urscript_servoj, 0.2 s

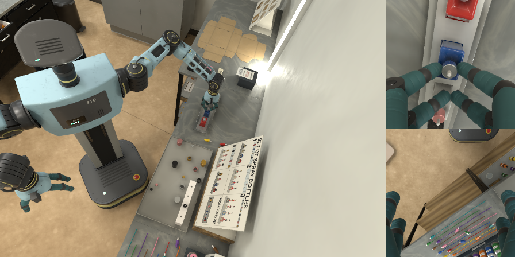R joints -20 131 45 122 132 -84 -38, 357 -201 399, 0 0 -100, 0 100 0, 112, tips 19 -66 131, 19 66 131, -19 66 131, -19 -66 131. L joints 91 128 -117 95 -93 65 -161, 140 637 85, 0 0 -100, -63 -78 0, 15, tips 19 14 131, 19 -17 131, -19 -7 128, -19 8 128. Torso joints 726. Base. Camera 711 15 1198, -37 35 -86, 51 85 13
servoj([-0.3410, 2.2811, 0.7797, 2.1231, 2.2995, -1.4734, -0.6590]) # right
rq_move(0) # right
set_thumb([0.019, -0.066, 0.131]) # right
set_index([0.019, 0.066, 0.131]) # right
set_middle([-0.019, 0.066, 0.131]) # right
set_ring([-0.019, -0.066, 0.131]) # right
servoj([1.5969, 2.2338, -2.0366, 1.6587, -1.6277, 1.1286, -2.8130]) # left
rq_move(222) # left
set_thumb([0.019, 0.014, 0.131]) # left
set_index([0.019, -0.017, 0.131]) # left
set_middle([-0.019, -0.007, 0.128]) # left
set_ring([-0.019, 0.008, 0.128]) # left
set_torso([0.726])
set_base([0.000, 0.000, 0.0000])

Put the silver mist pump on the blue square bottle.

servoj([1.5832, 2.2479, -2.0161, 1.6869, -1.6386, 1.1356, -2.6752]) # left
rq_move(197) # left
set_thumb([0.018, 0.021, 0.131]) # left
set_index([0.019, -0.023, 0.131]) # left
set_middle([-0.019, -0.016, 0.129]) # left
set_ring([-0.019, 0.016, 0.129]) # left
set_base([0.000, 0.000, -0.0001])
